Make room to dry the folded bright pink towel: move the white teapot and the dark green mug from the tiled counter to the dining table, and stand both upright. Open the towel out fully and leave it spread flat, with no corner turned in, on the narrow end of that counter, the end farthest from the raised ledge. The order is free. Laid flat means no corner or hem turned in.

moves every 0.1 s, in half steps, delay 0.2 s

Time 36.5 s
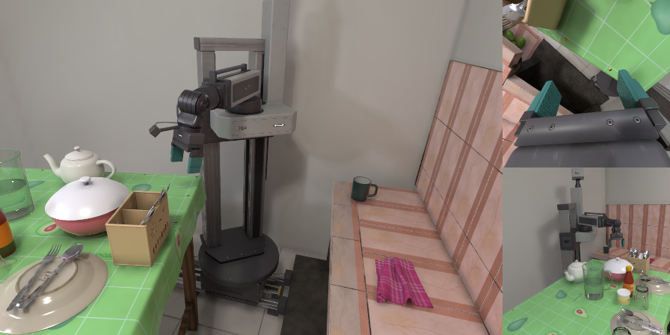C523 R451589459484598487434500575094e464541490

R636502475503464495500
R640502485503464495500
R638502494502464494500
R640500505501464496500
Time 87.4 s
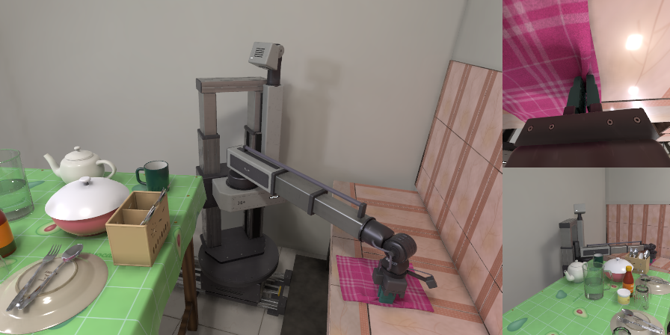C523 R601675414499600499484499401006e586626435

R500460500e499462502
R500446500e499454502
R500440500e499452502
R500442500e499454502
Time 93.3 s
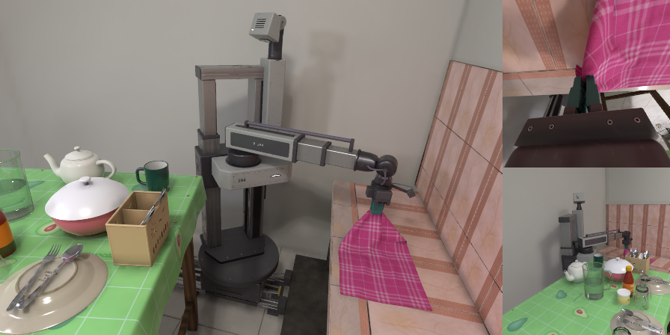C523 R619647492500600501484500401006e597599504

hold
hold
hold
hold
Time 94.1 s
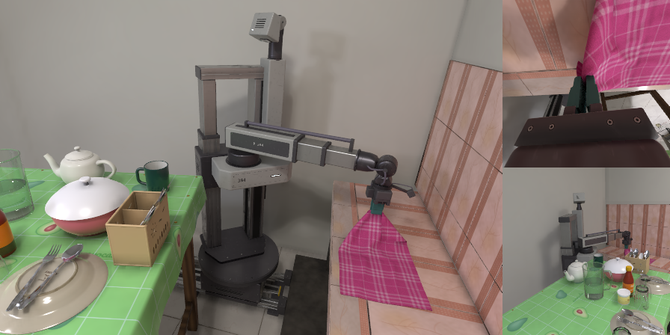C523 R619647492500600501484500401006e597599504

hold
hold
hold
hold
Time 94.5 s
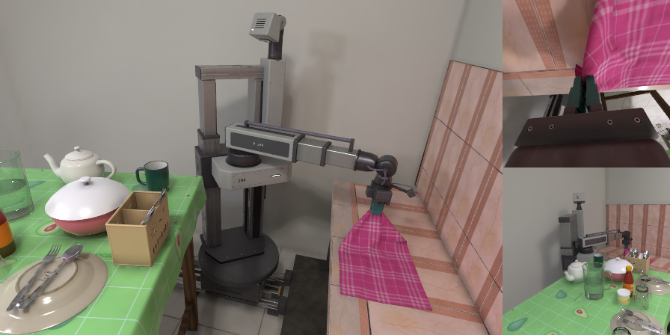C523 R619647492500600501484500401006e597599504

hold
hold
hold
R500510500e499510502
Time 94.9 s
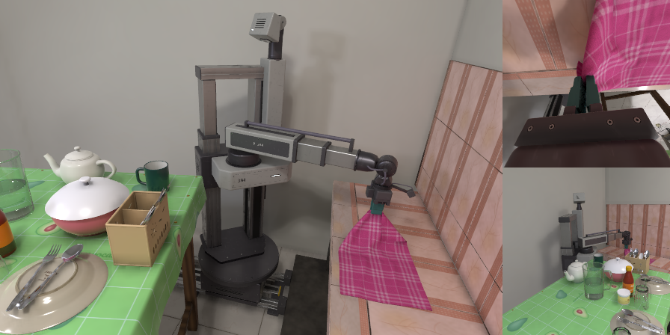C523 R619647492500600501484500401006e597599504

R500524500e499524502
R500538500e499538502
R500542500e499542502
R500534500e500534500
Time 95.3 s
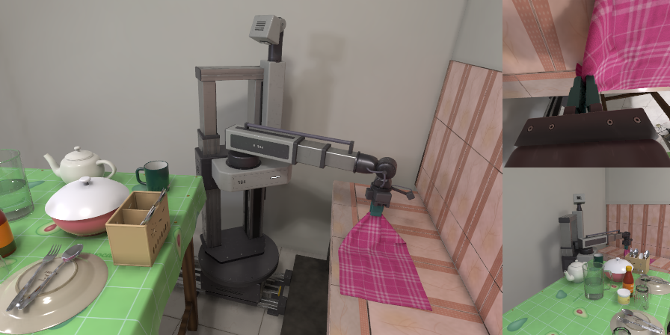C523 R619651492500600501484500401006e597601504

hold
hold
hold
R500500500
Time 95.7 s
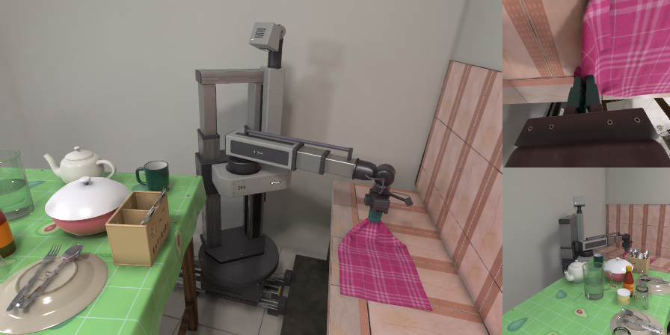C523 R619656492500600501484500401006e597608504

R501500498
R507500490
R515502479
R523502467
R529500459
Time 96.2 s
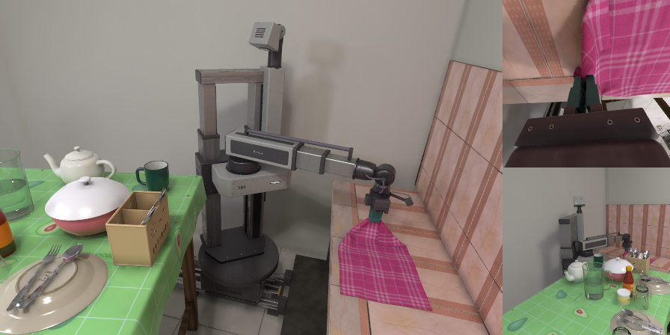C523 R619656492500600501484500401006e598607503

R532498454
R532500454
R532500454
R530500457
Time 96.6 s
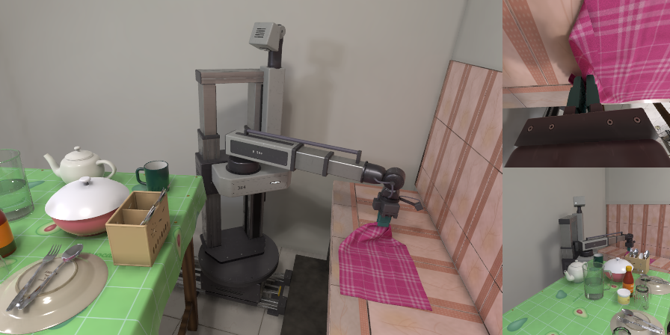C523 R625656484499600501484501401006e603607496

R525500464
R519500472
R511500484
hold
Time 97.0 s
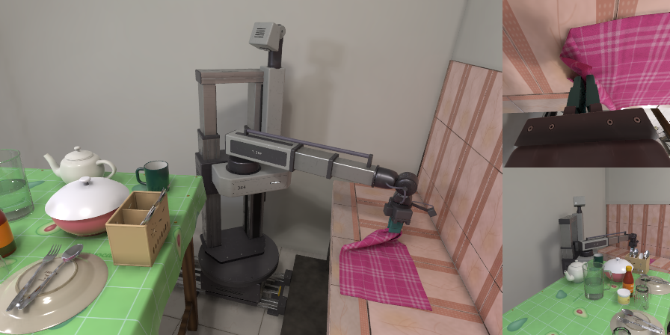C523 R631656475499600501484501401006e610607488

hold
hold
hold
hold
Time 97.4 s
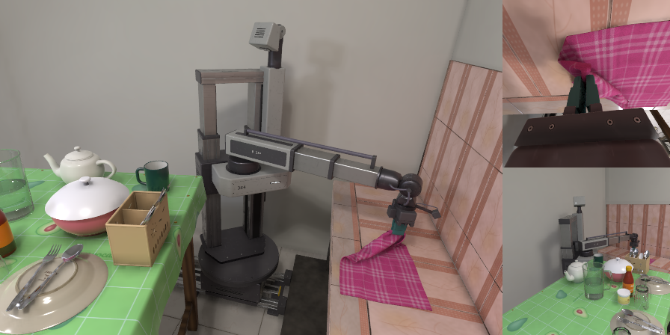C523 R633656473499600501484501401006e612607486

hold
R500506500
R500518500e499518502
R500536500e499534502
R500548500e499544502
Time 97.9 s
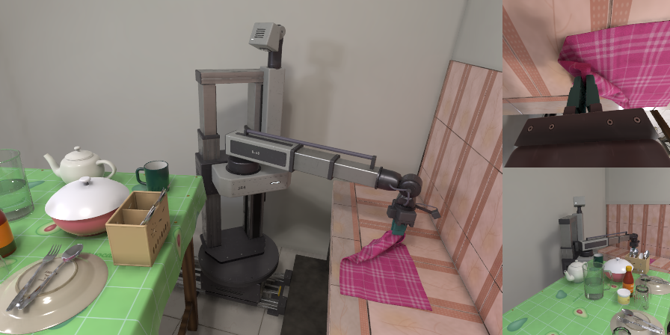C523 R632657473500600501484500401006e611608486

R500550500e499546502
R500542500e500542500
R500524500e500524500
hold
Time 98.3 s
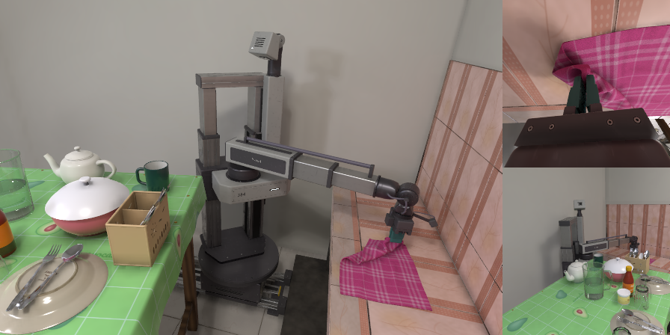C523 R632666473500600501484500401006e611616486

hold
R495500514
R491500528
R484500540
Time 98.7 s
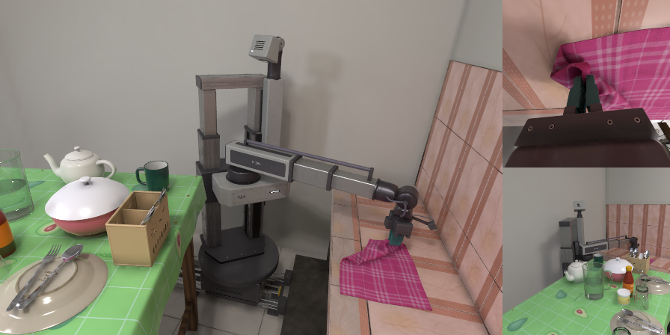C523 R632668473500600501484500401006e611619486

R480500550
R480500557
R481500555
R484500545
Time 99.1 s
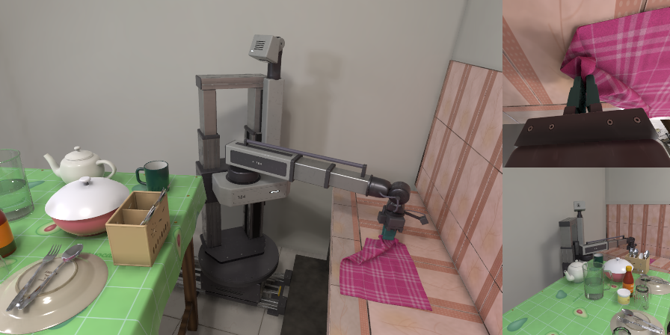C523 R629668482500600500484500401006e608619493

R486500534
R492500519
hold
hold
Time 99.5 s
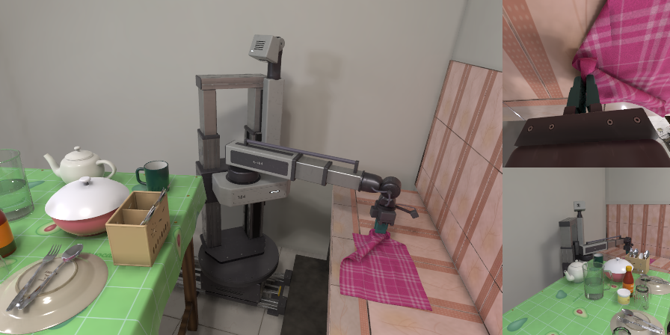C523 R626668491500600500484500401006e604619502

hold
hold
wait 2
R498500513
R496500527
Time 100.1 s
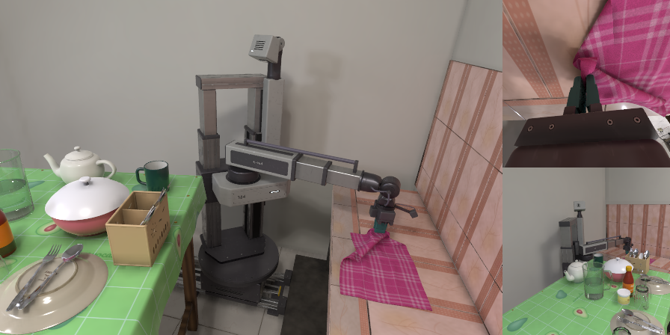C523 R626668491500600501484500401006e604619502

R496500541
R495500550
R491500555
R492500553
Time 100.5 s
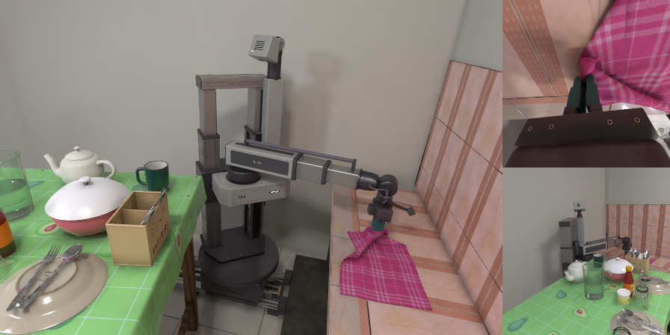C523 R625668496500600500484500401006e603619507

R494500544
R496500534
R496500519
hold
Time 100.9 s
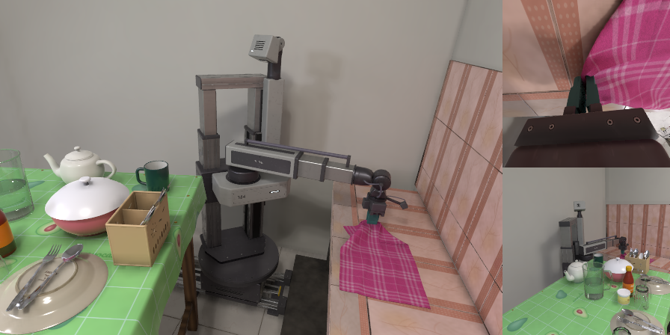C523 R624668506500600500484500401006e601619516

hold
hold
R500500500500500500519
hold
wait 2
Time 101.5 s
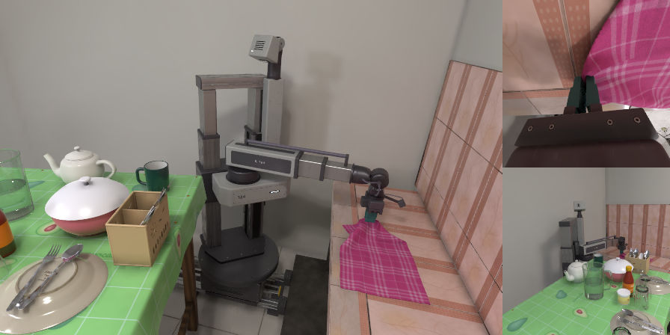C523 R623668509500600500484500401006e600619518

hold
hold
hold
hold
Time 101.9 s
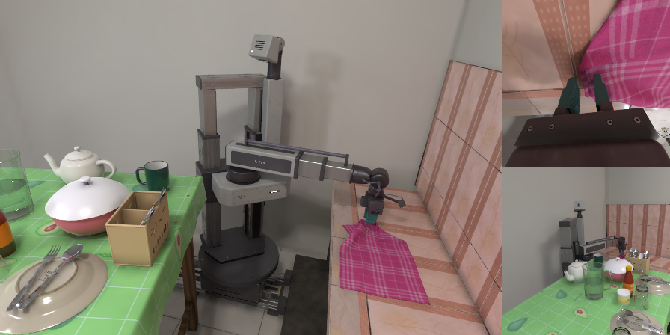C523 R623668509500600500484500401025e600619518

hold
hold
R500492500e500492500
R500482500e500482500
R500480500e500480500
R500488500e500488500
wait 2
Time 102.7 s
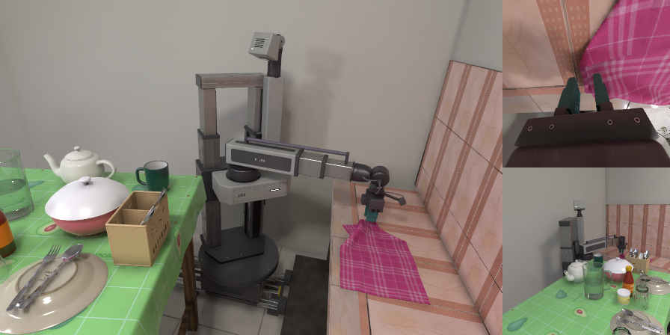C523 R623665509500600500484500401025e600616518

hold
R478500497500492500475
R452500496500484500500
R424500494500478500500
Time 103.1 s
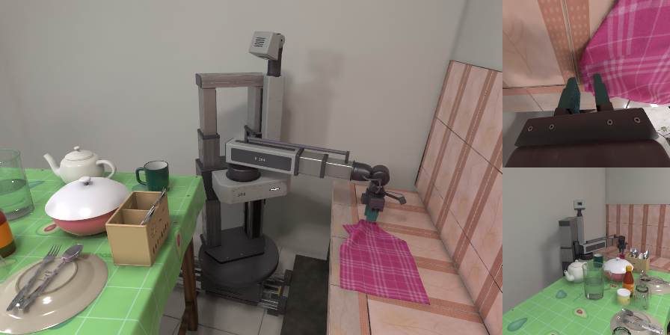C523 R623665509500600500485500401025e600616518

R411500492500474500500
R417500493500476500500
R437500496500482500500
R468500497499490502500
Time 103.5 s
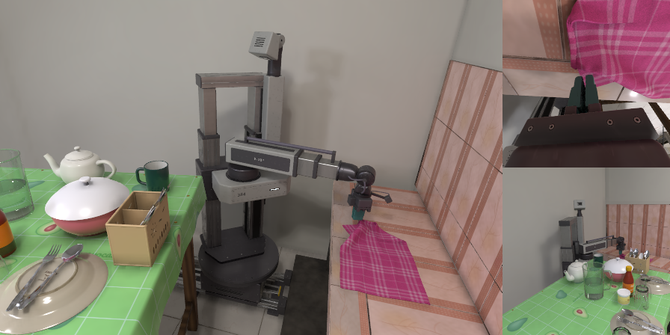C523 R607665507500600501501501400000e586616518

R487500498
hold
hold
R503502499
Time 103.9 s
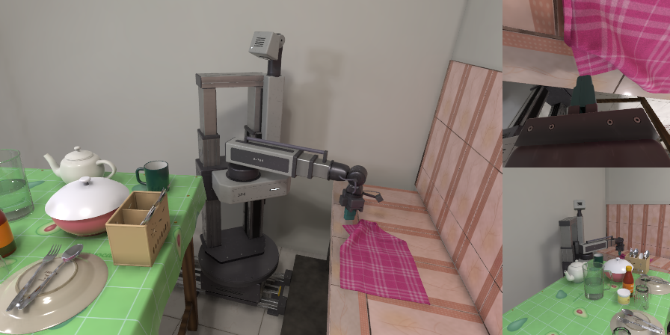C523 R600665507499600500508500400000e578616518

R503510499e501510498
R500526500e500526500
R500542500e497538501
R500548500e498546499
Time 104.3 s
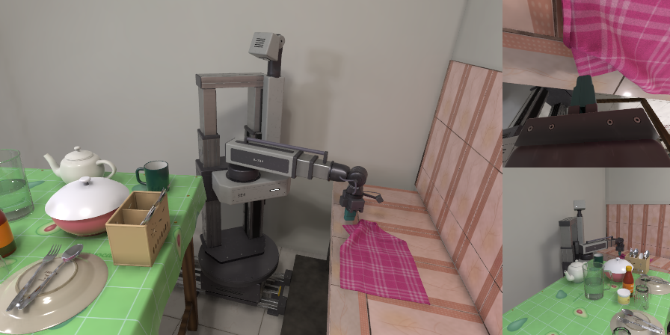C523 R601666507499600500508500400000e579617518

R500540500e498540499
R500524500e498524499
R500508500
hold
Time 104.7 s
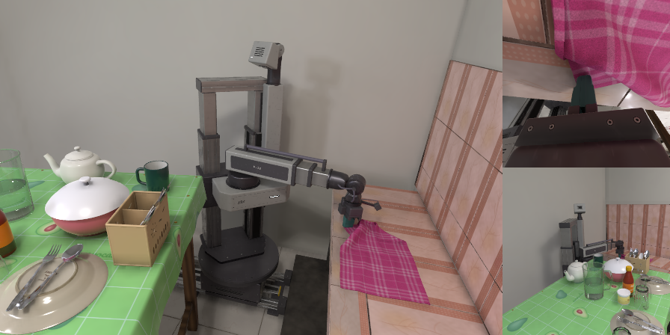C523 R601674507499600500508500400000e579625518

hold
R499500502
R496500509500506500500
R495500518500514500500
R492500529500520500500
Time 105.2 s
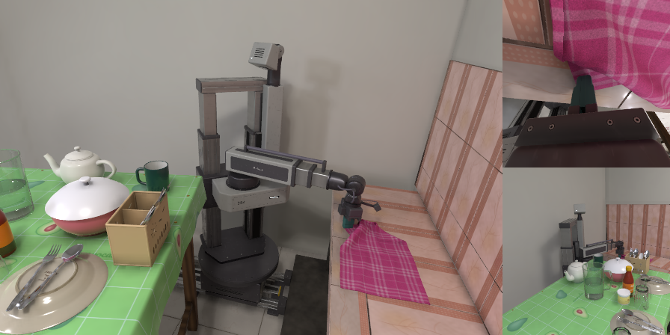C523 R601675507499600500508500400000e578626518

R489500536500524500500
R488500542500528500500
R488500542500528500500
R489500534500522500500
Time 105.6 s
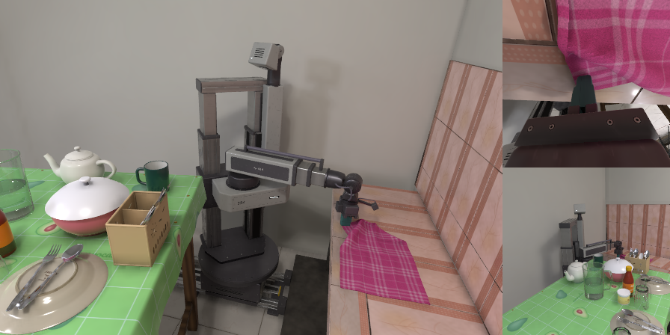C523 R599675512500600500495500400000e576626523

R492500526502516501500
R495500514502510501500
R498500506
hold
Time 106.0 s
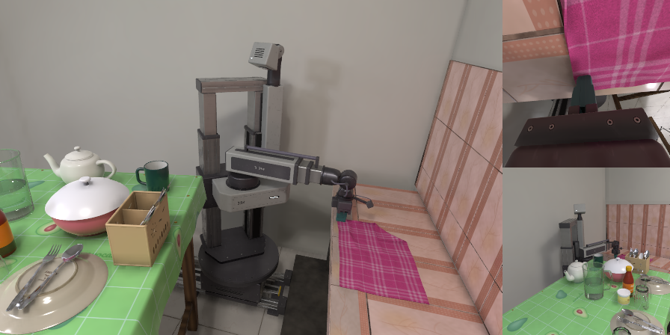C523 R597675519500600500480500402000e574626529

hold
R500496500
R500482500e500482500
R500466500e499466502
R499458502e499458502
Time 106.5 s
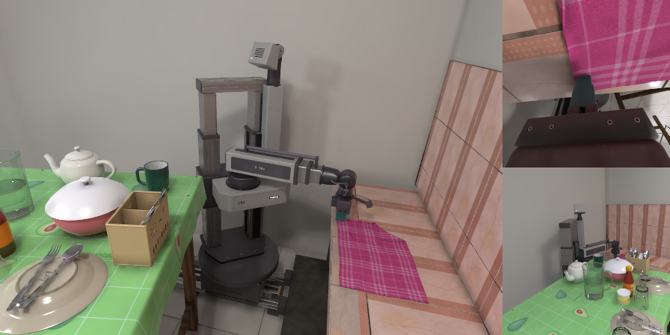C523 R597675520499600500477500403000e574626529

R500464500e499464502
R500478500e500478500
hold
hold
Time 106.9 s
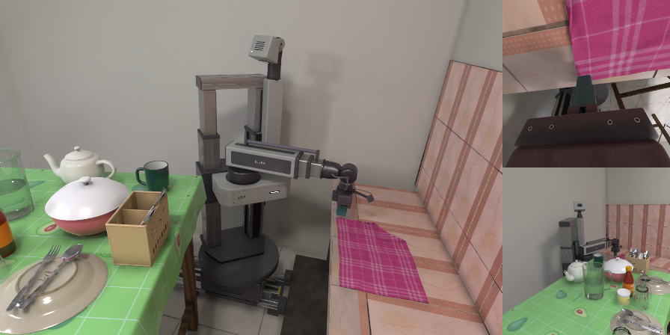C523 R596668520499600500477500403000e574619529

R516502480500512500500
R532500457500524500500
R548500431500536500500
R558500416500546500500
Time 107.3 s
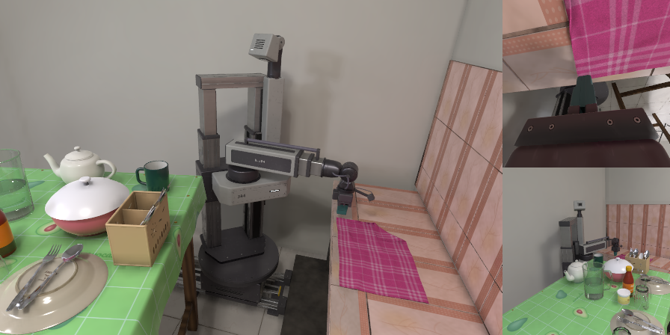C523 R598667518499600500474500404000e575618528

R567500407498550499500
R568500406498550499500
R565500406498550499500
R563500410500548500500
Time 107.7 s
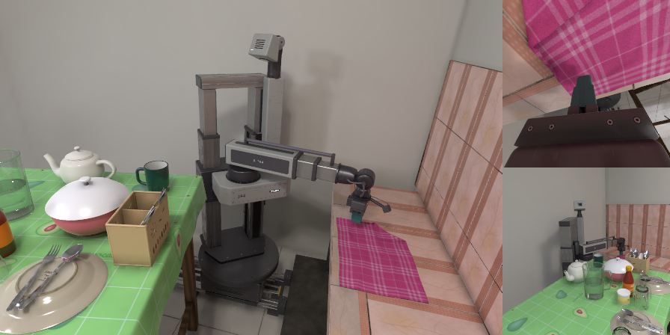C523 R609667502499600501446500416000e587618513

R552500424499540502500
R541500441497532501500
R522500469498518499500
R507500490
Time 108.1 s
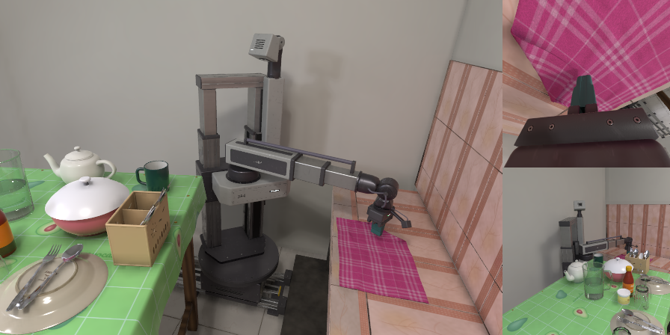C523 R622667484499600501421500438000e601618496

hold
hold
hold
hold
R500510500e500510500
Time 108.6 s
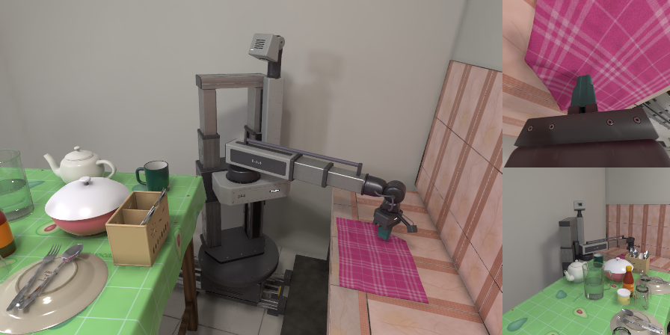C523 R625667480500600500417500445000e604618493

R500526500e500526500
R500540500e500540500
R500540500e500540500
R500528500e500528500
hold
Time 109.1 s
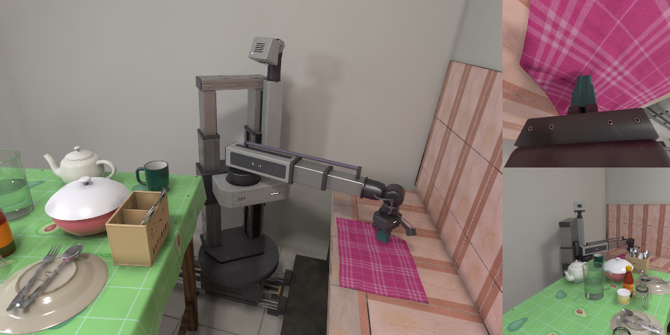C523 R625671480500600500417500445000e604623493

hold
hold
hold
R516500509
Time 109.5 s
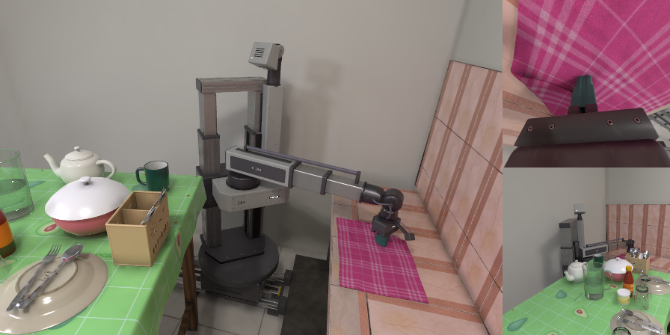C523 R625675480500600500417500445000e604626493

R531500519
R547500530
R557500537
R562500541
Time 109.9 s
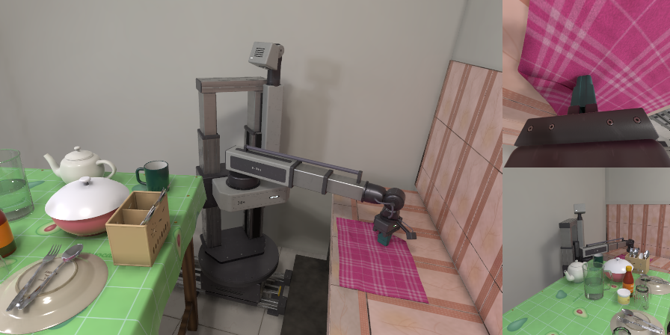C523 R628675482500600500417500445000e606626494

R562500541
R564500542
R564500542
R562500541
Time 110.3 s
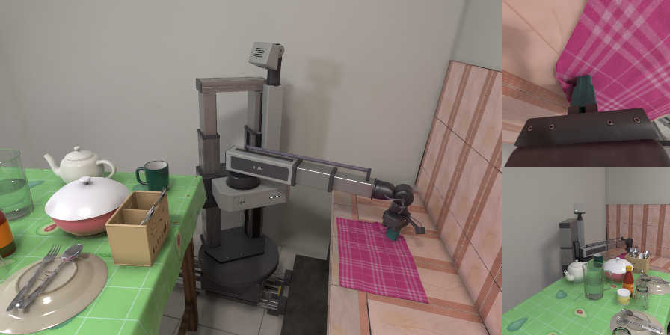C523 R640675490499600500417500445000e618626501

R562500541
R562500541
R560500539
R550500533
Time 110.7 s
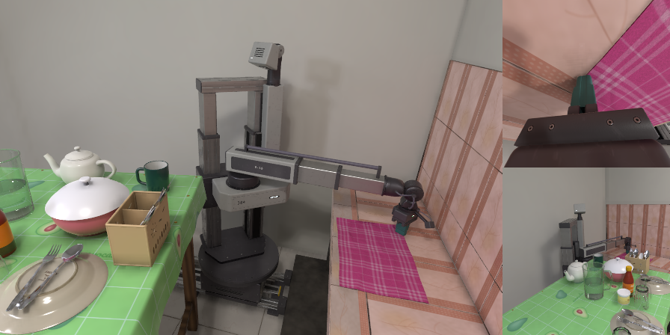C523 R652675498499600500417500445000e630626508

R536500525
R520500514
R508500506
hold
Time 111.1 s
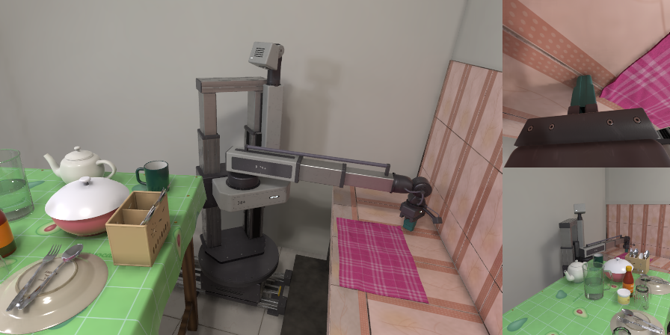C523 R664675506499600500417500445000e640626513

hold
R500496500
R500482500e500482500
R500466500e500466500
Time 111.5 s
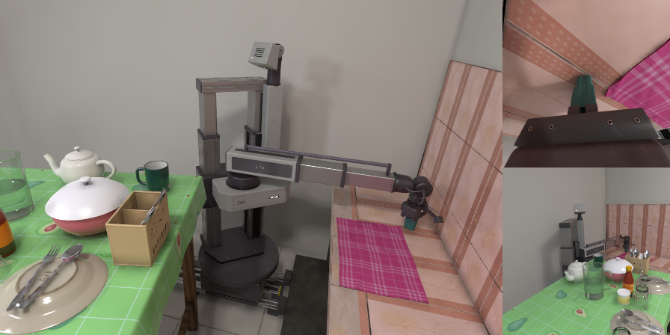C523 R665675506500600500417500445000e641626514

R498460499e500460500
R500466500e500466500
R500480500e500480500
hold
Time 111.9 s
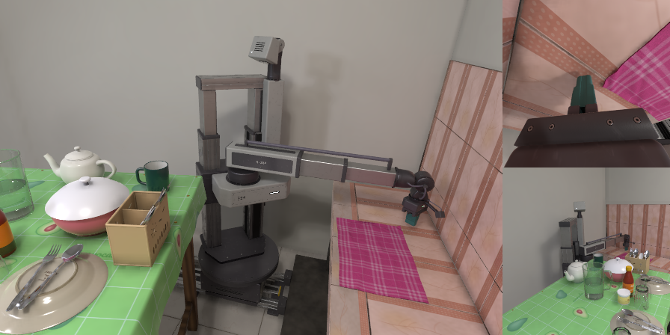C523 R665668506500600500417500445000e641620514

hold
hold
hold
R452500499500504500524
R412500497500508500500
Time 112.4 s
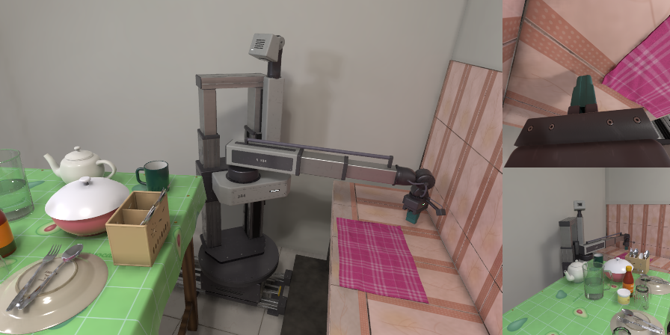C523 R665667506500600500417500445000e641618514

R429500497
R474500499
hold
hold
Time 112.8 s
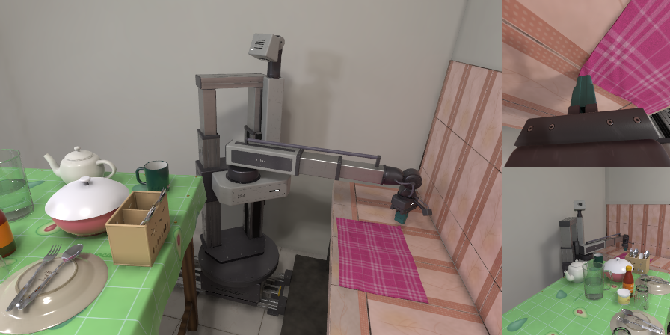C523 R653667506500600500415500448000e629618514

hold
hold
hold
R500506500
